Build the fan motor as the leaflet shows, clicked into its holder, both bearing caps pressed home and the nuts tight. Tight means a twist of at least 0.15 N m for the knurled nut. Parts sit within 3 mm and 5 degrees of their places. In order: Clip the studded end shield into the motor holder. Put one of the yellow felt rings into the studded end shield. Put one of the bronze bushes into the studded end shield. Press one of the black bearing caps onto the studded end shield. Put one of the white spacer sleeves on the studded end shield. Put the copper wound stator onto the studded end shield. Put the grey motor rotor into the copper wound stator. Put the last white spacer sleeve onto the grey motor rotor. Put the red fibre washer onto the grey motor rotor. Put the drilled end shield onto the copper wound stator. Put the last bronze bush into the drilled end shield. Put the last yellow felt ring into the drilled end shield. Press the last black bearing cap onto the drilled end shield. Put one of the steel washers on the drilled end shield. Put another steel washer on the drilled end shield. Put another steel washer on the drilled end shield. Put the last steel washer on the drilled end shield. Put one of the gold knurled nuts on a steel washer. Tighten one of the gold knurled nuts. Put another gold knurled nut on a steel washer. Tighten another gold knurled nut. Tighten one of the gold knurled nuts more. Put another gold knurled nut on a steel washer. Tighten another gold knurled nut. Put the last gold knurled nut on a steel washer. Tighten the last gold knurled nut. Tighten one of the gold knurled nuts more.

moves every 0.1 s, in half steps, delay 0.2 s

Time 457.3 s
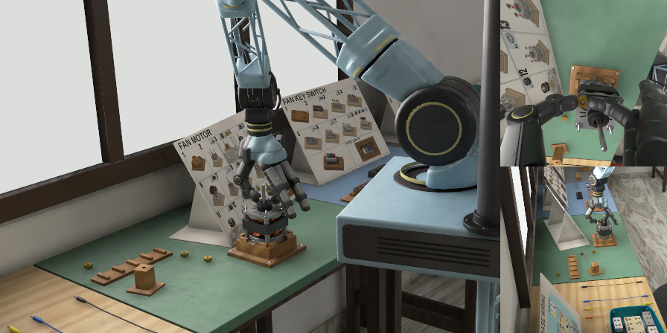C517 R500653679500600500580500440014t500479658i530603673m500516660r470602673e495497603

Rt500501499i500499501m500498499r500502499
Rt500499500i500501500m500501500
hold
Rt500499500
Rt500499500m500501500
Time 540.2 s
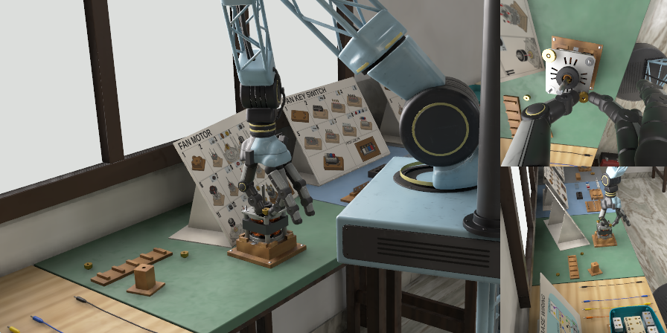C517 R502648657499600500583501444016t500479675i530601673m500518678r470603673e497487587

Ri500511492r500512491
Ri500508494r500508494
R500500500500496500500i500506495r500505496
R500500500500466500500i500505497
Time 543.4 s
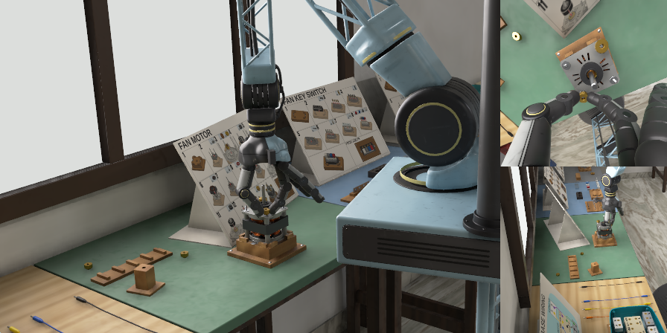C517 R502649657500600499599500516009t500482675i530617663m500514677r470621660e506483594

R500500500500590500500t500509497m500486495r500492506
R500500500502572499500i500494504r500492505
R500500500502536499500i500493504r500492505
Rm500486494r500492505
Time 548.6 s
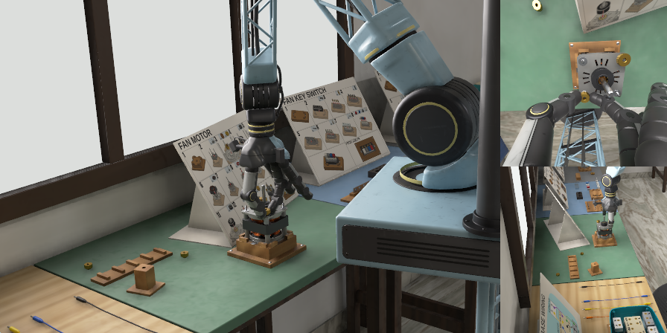C517 R502649657500600500572500569011t500485677i530616664m500519677r470612667e513479600

R503500503500570500500i500494504r500498501
R503500503500590500500i500494504r500498501
R503500503500594500500i500495503r500495503
R505500502501594497500
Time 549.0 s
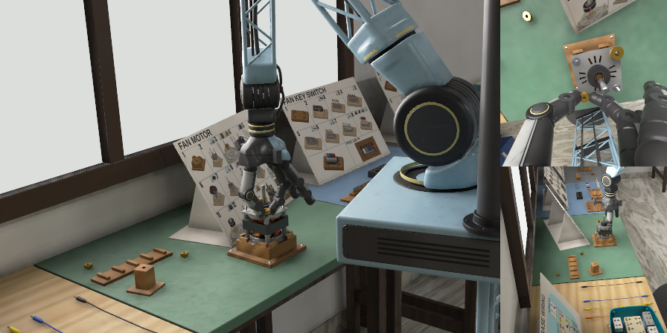C517 R502649657499600499591501542011t500485677i530608670m500519677r470609670e508481596

R505500502501594497500i500498501m500489496r500495503
R505504502500594500500i500498501m500492497r500496502
R505504502500590500500i500497501
R505502502499558498500m500491497r500497501
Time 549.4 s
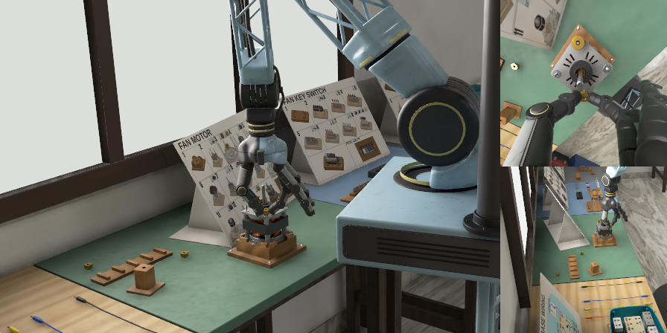C517 R502648657500600500597500475007t500485676i530603673m500516676r470604673e500485590

R504502498499524498500i500497501r500497501
Ri500496502r500496502
Ri500495502r500496502
Rr500496502
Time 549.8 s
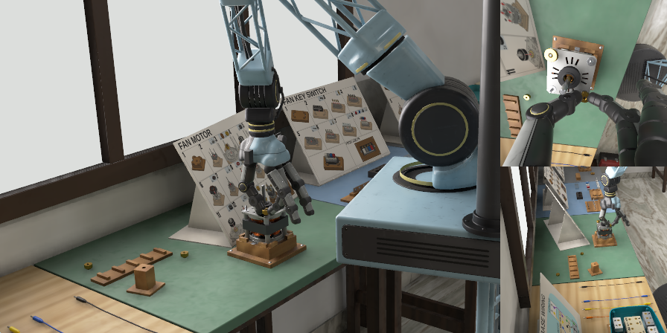C517 R502648657500600500583500444008t500486676i530600674m500517676r470599674e497488587

Ri500497501
Rt500507498i500500501m500495499r500499500
Rt500501500i500504499m500501500r500503498
Rt500499500r500504498
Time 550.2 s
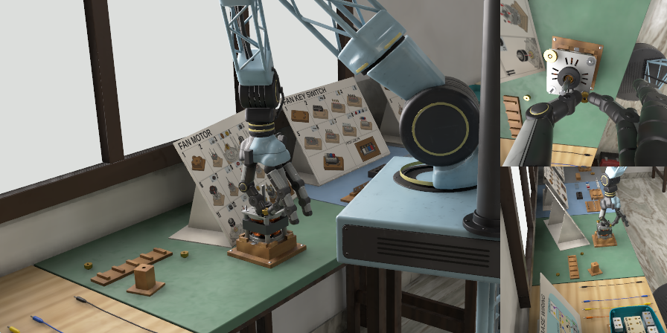C517 R502648658500600499583500444008t500486676i530595676m500517676r470595676e497488587

Rt500499499i500504498m500501500r500505498
Rt500499499i500504497m500502500r500505498
Rt500498499i500506496m500503500r500506497
Rt500492500i500511493m500507501r500511494
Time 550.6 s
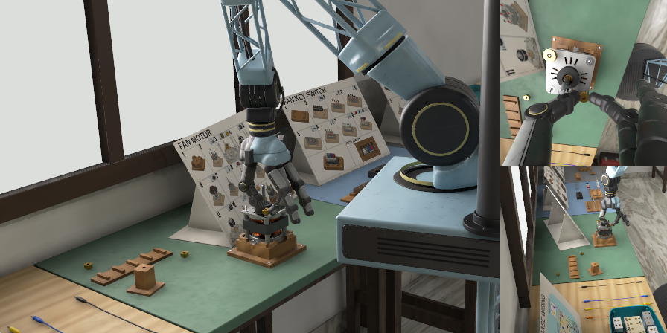C517 R502648657500600500583500444014t500482676i530599675m500519676r470600674e497487587

Rt500491500i500515490m500507502r500515490
Ri500515490r500513491
Ri500512492r500510492
R501502502500484500500i500508493m500500501r500508493
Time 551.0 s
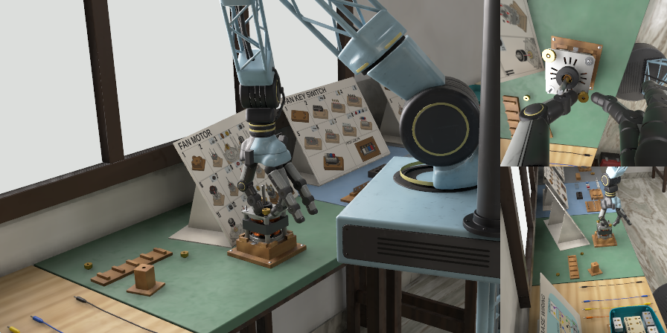C517 R502648657500600500582500443027t500475676i530613666m500526678r470613666e497487587

R500502500500448500500t500499500i500504496m500499500
R500502500500420500500i500504496m500498500
R500502500500410500500i500503497r500505496
R499500498500408500500i500503497
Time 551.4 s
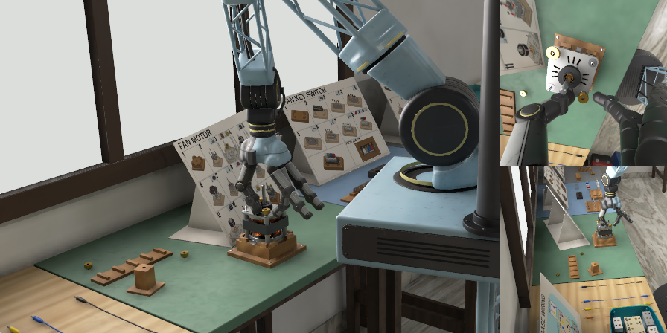C517 R502648657500600500594500466030t500473676i530619662m500526678r470619662e501485590

R499500498500410500500i500503497r500505496
R500500500500410500500i500503497r500504496
R501500502500410500500i500506494r500502498
R497498508501428502500
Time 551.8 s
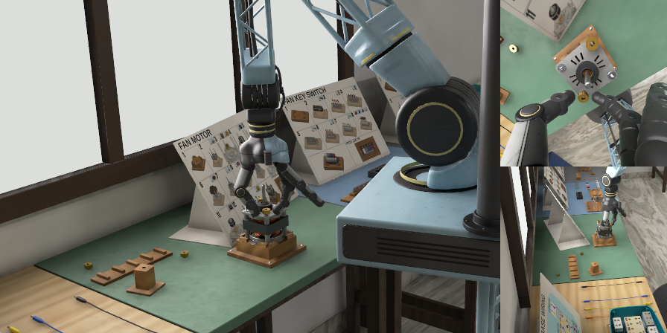C517 R502649656500600499591500541030t500473676i530618663m500526678r470623658e509481597

R493498514501462502500
hold
hold
hold
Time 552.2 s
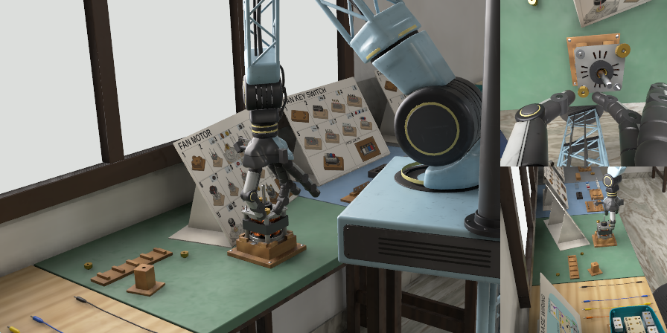C517 R504649655501600498573500568030t500473676i530619662m500525678r470625657e513480600

hold
Rt500503500m500496500
Rt500505500m500495500
Rm500494500
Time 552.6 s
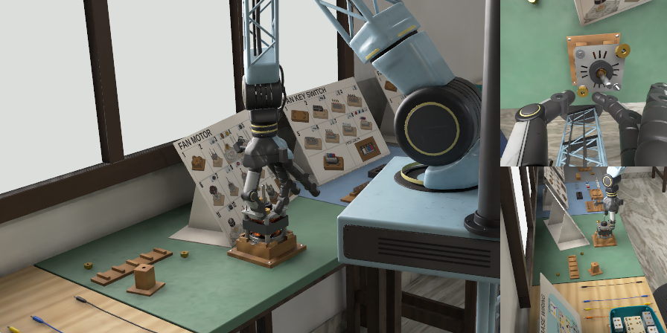C517 R504649655502600498573500568030t500473676i530619662m500526678r470625657e512480599

Rt500504500m500494499
Rt500504500m500498499
Rt500504500m500499499
Rt500504500
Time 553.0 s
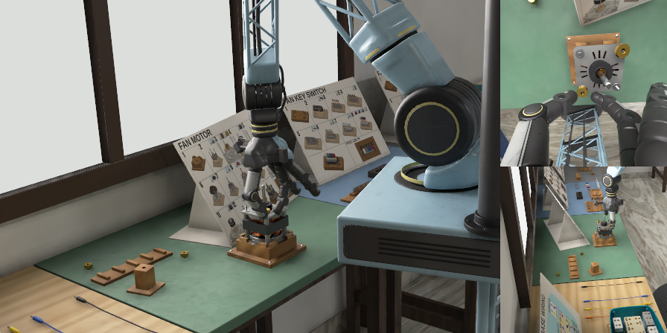C517 R504649655502600498574500568022t500478676i530619662m500523679r470625657e512480599

Rt500505500
Rt500505500m500499500
Rt500505500
Rt500505500
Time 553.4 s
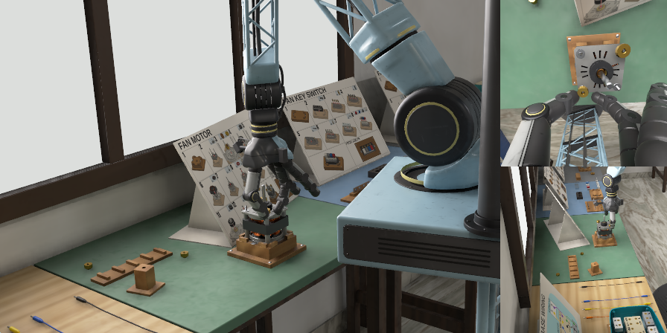C517 R504649655502600498573500568020t500481676i530619662m500525679r470625657e512480599

Rt500506499m500498499
Rt500506499
Rt500506499
Rt500503499
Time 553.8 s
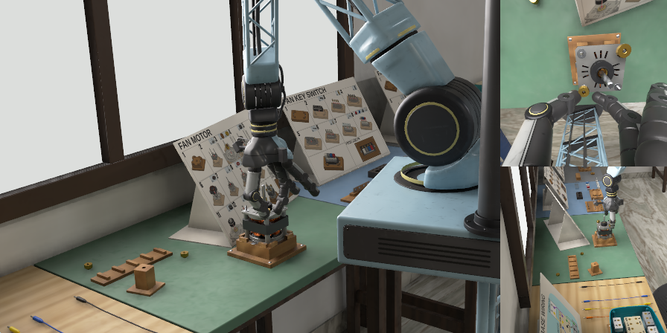C517 R504648655501600498573500568018t500485676i530619662m500526679r470625657e513479599

Rt500507497i500504496m500494498r500497502
Rt500510496i500501500m500488497r500493506
Rt500512495i500496503m500486496r500493506
Rt500512495i500494505r500492506
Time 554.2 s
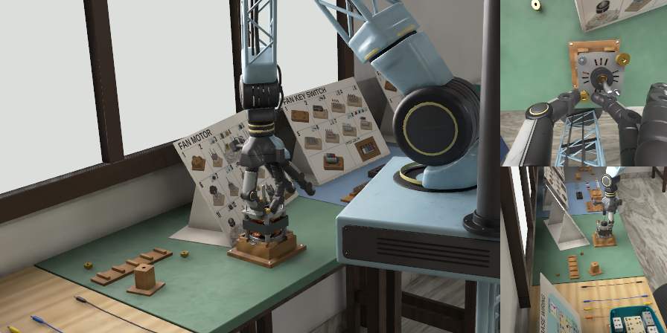C517 R502649657500600499572500569013t500484677i530618662m500521677r470622659e513480600

Ri500492506m500491496r500492506
R503500503500518500500i500492505r500492506
R503500503500554500500i500494504r500492505
R502500504502582499500i500494503m500491497r500492505
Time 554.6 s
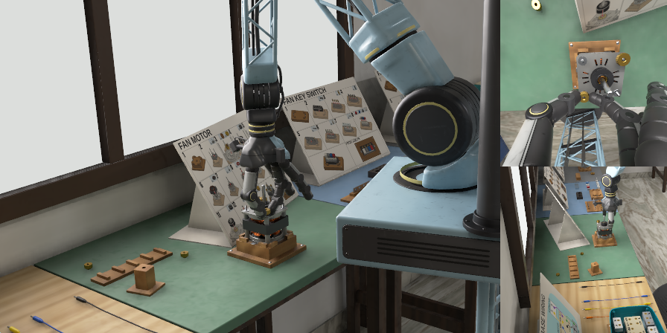C517 R502649657500600499573501568011t500484677i530612668m500518677r470613666e513480600

R503500503502592499500i500494504r500492505e457518463
R503500503500594500500i500494503r500492505
R503500503500594500500
R505502502502594499500m500490497r500497501
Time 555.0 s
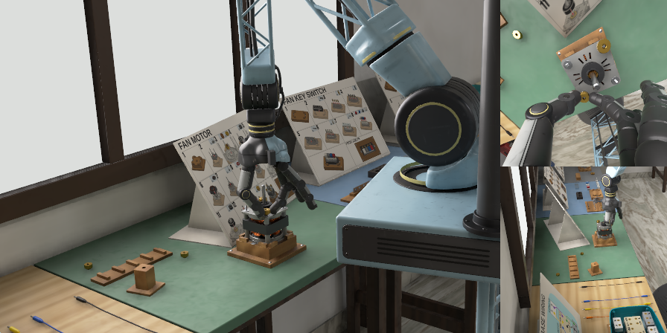C517 R502649657500600500598501518011t500484676i530604672m500518676r470603673e505483593

R505502502501594497500i500496502m500492498
R504502500499576498500i500496502r500499500
R504502500500540500500t500512496i500496502r500497501
Rm500492497r500496501
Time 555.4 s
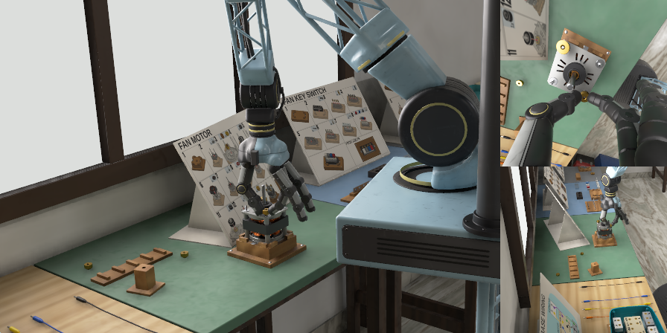C517 R502648657500600500588500453008t500485676i530599675m500516676r470598675e497487587

Ri500498501r500497501
hold
Rt500512495m500491497
Rt500510496i500499500m500493497
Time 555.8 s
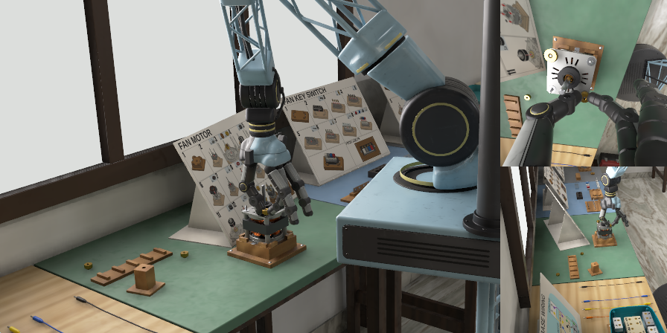C517 R502648657499600500583501444008t500486676i530596676m500516676r470595676e497487587

Rt500503499i500502499m500497499r500502499
Rt500499500i500504498m500501500r500504498
Rt500499500i500504498
Rt500499500i500504498m500502501r500504498
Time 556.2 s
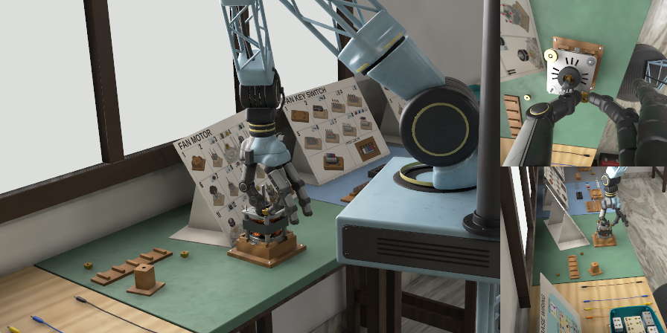C517 R502648657499600500583501444010t500484676i530596676m500517676r470595676e497487587

Rt500498499i500506497m500502500r500506497
Rt500495499i500509495m500505500r500509496
Rt500490499i500515491m500509501r500513492
Rt500493500i500516489r500515490
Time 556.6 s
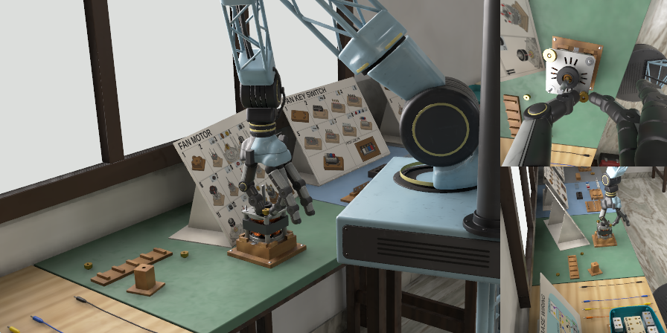C517 R502648657499600500583501444018t500479676i530604672m500521676r470604672e497487587

Ri500513490m500504501r500515489
R498502501500498500500i500509493m500500501
R500502500500468500500i500506495r500507495
R500502500499432498500m500498500
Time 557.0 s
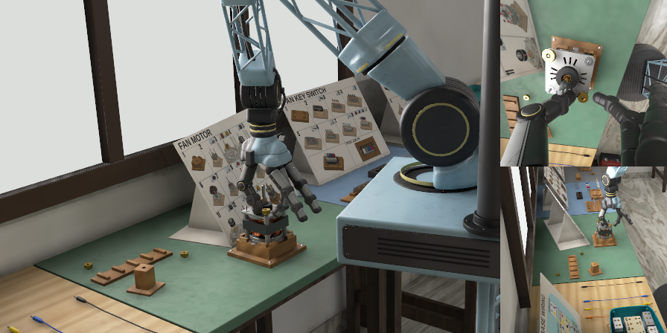C517 R502648657499600500583501444031t500473676i530620661m500527678r470619661e497487587

R500502500499412498500m500498500r500502498
R500502500500408500500i500501499
R501502497500410500500
R500500500500410500500
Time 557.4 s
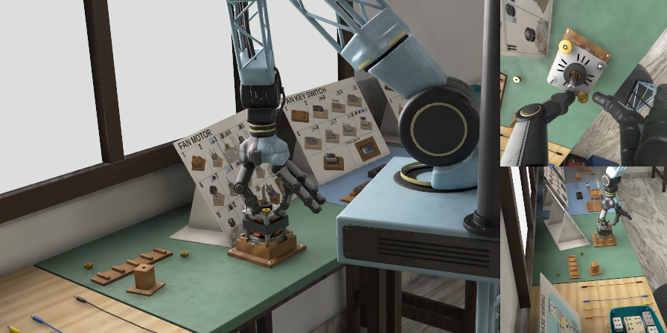C517 R502648657500600500600500491029t500473676i530624658m500526678r470624657e504483592

R498498501500410500500
R498498505500414500500
R494498511501444502500
hold
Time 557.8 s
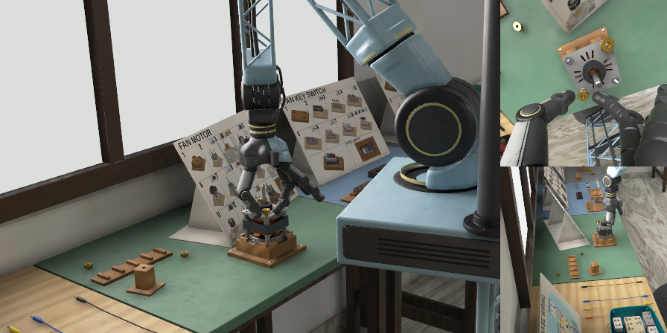C517 R503649655500600499583500556030t500473676i530625657m500526678r470624657e511480598

hold
R485498516503498503500
hold
hold
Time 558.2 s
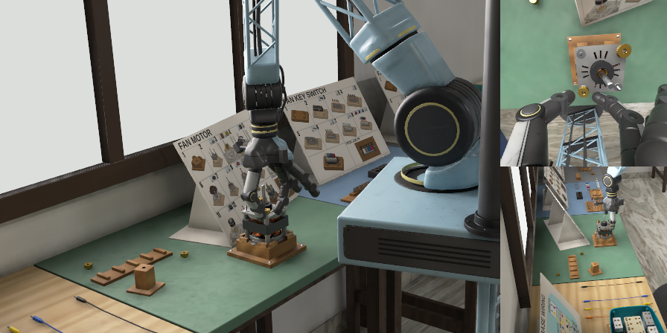C517 R504649655501600498574501568030t500473676i530625657m500526678r470624657e512480599

Rt500503500m500497500
Rt500506500m500495500
Rm500494500
Rt500506500m500499500
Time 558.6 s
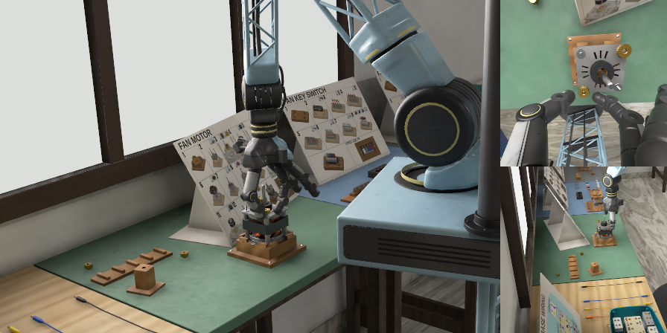C517 R504649655501600498574501568029t500474676i530625657m500526678r470624657e512480599

R485500516t500505500m500500499
Rt500505500
Rt500505500
Rt500506500
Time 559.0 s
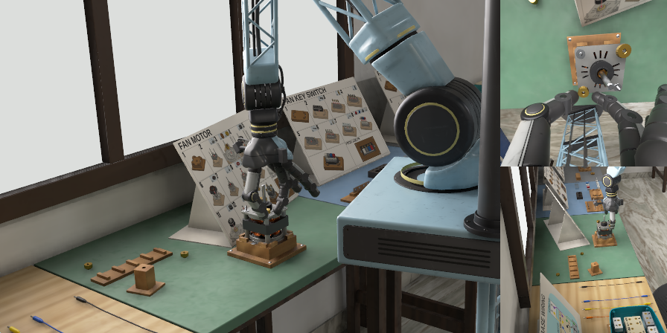C517 R504649655502600498574501568022t500480676i530625657m500526679r470624657e512480599

Rt500506500
Rt500506500
Rt500507499
Rt500504498i500499501m500495498
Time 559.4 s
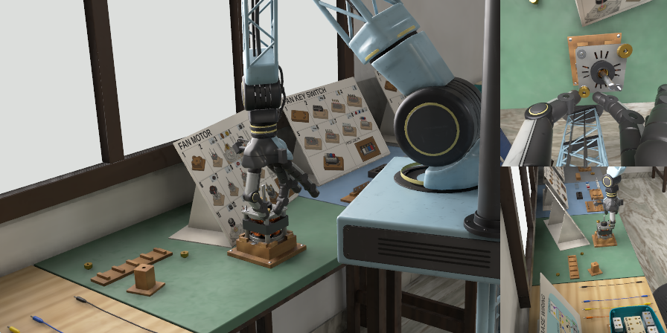C517 R504649655501600497574501568019t500484677i530625657m500527679r470624657e512480599

Rt500507497i500496503m500489497r500496504
Rt500509496i500493506m500483495r500493506
Rt500511496i500492506m500486496r500493506
Ri500492506r500492506
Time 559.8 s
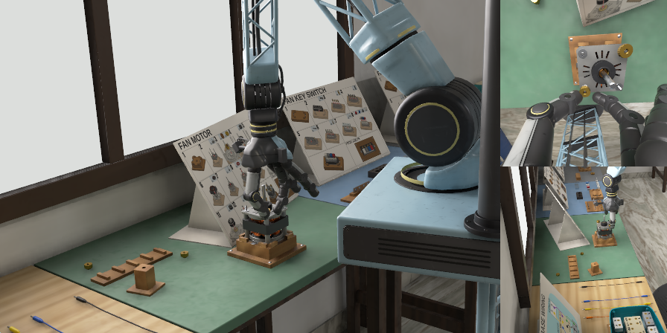C517 R502648656500600498573501569012t500486676i530622659m500521677r470623659e512480599

R501498506503514501500i500492506r500492506
R501498506503550501500i500492505r500492506
R501500506502580499500i500492505r500492505
R501500508500592500500t500512495i500492505r500492505
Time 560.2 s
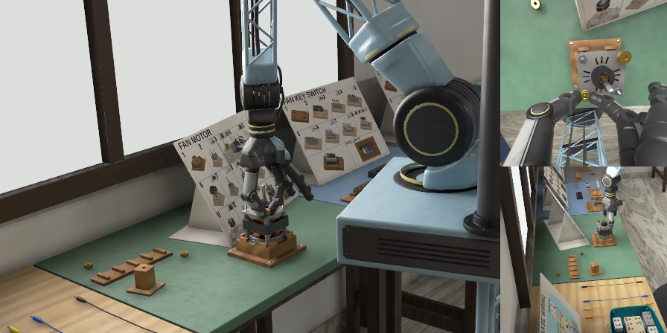C517 R502649656500600499577501563009t500486676i530612667m500518676r470613666e511480598

R501500508502594499500i500492505r500492505
R503498507502594499500i500492505r500492504
R505500506502594499500i500493504
R506504508502594499500m500491497r500496502
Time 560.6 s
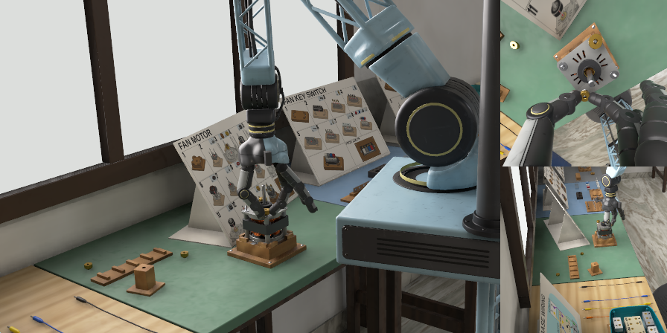C517 R501649656500600499600500502009t500485677i530602673m500518676r470603673e503484591

R506504508502580499500i500498501r500496502
R507504506500544500500m500493498r500496502
Rr500497501
Ri500499500
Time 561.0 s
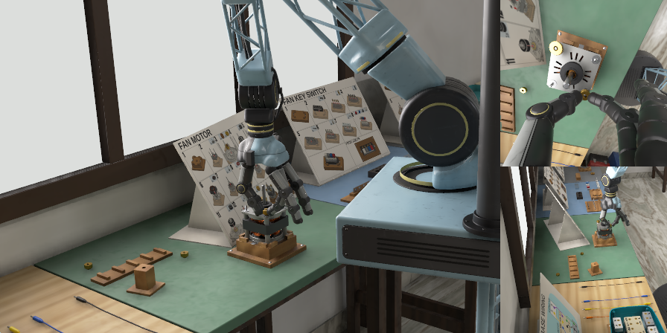C517 R501648656499600500584501446006t500486676i530597676m500516675r470597676e497487587

hold
Ri500499500
Ri500499500m500492497
Rt500507497i500505497m500495498r500507497
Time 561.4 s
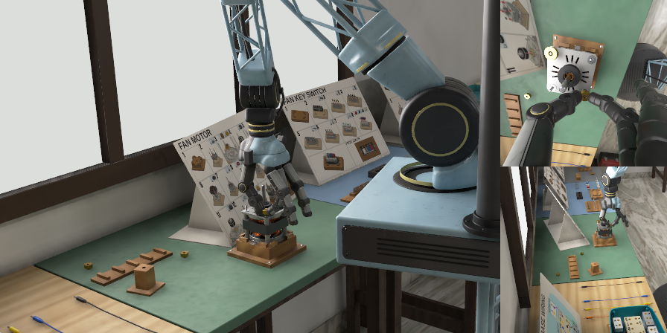C517 R501648657499600500583501445009t500486676i530596676m500518676r470594676e498487587

Rt500496499i500517491m500501501r500519490
Rt500489500i500526483m500507502r500522486
Rt500488500i500522485m500507502r500520486
Rt500491500i500513490r500513490
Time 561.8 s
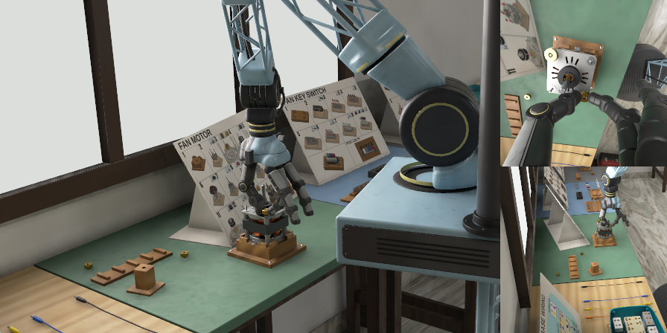C517 R502648657499600500583501444012t500483676i530607670m500518677r470608670e498487587

Rr500508494
hold
R500502500499498498500
R500502500499468498500t500499500e504498505
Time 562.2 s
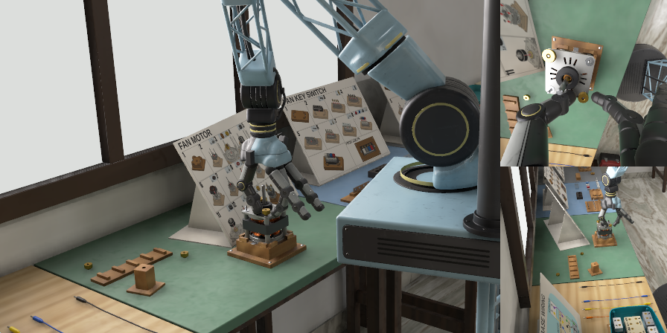C517 R502649657499600500583501444028t500473675i530624657m500525678r470624658e497487587

R500502500500432500500e522488519
R500502500500414500500e533480529
R500502500500410500500t500500501e536480532
R499502498500410500500
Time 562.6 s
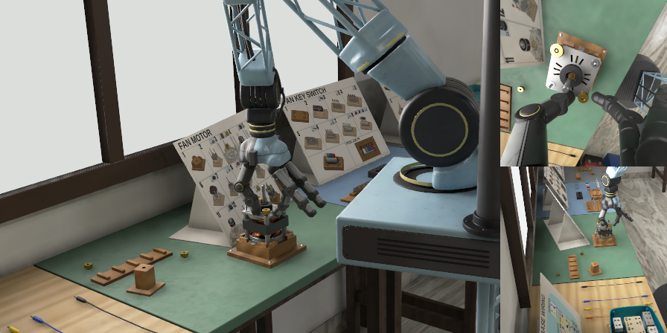C517 R502649657500600500598501482029t500473675i530625657m500525678r470623658e502485590

R500500500500410500500
R501498502500410500500
R498498505500414500500
R494498511501444502500
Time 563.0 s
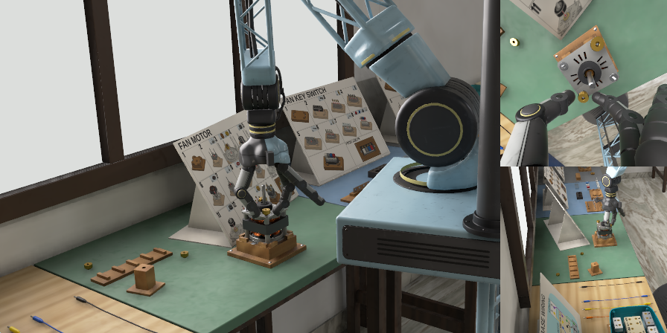C517 R503649656500600500591500541030t500473676i530625657m500526678r470623658e509481597

R490498516503478501500
R487498515
hold
hold
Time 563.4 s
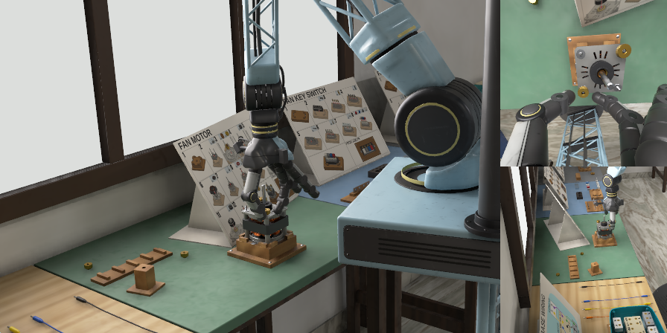C517 R504649655502600498573500568030t500473676i530624657m500525678r470623658e511480598

hold
Rt500504500m500496500
Rt500506500m500495500
Rm500494500
